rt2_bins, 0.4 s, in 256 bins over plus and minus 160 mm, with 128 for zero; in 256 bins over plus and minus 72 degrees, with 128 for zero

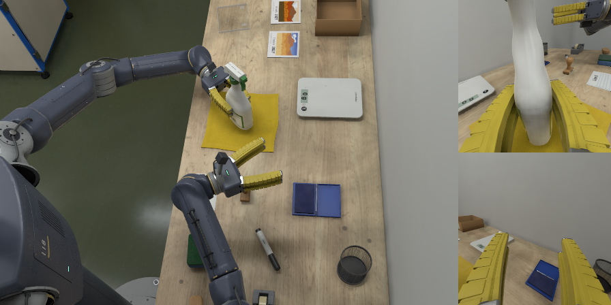R 661 58 1081, 100 3 0, 3 -100 0, 90. L 671 364 940, 29 -95 -14, -96 -29 0, 54. Camera 440 -516 2154, 10 51 -85, 93 -35 -10

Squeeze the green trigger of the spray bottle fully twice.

0 128 128 128 128 128 128 48 128 128 123 128 128 128 54
